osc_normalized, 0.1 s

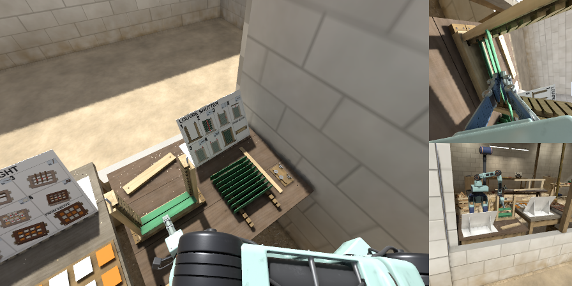R 501 313 155, 86 0 -50, 50 0 86, 4. Base. Camera 225 285 948, 50 -34 -79, -55 -83 1

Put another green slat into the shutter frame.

[0.032, 0.000, -0.019, 0.000, 0.000, 0.000, 1.00, 0.000, 0.000, 0.000]
